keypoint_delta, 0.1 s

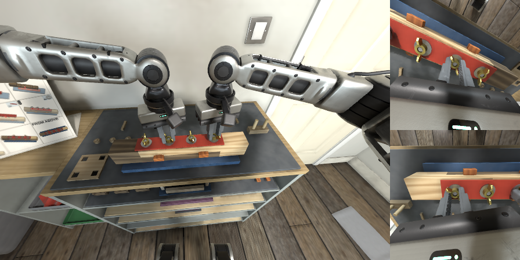R 61 304 282, 0 100 0, -95 0 -31, 18. L -83 305 270, 0 100 0, -95 0 -31, 18. Base. Head 0 45. Camera 420, 0 71 71, 100 0 0

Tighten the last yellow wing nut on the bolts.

R500500501535500511465500489 L500500501465500489535500511 B500500500
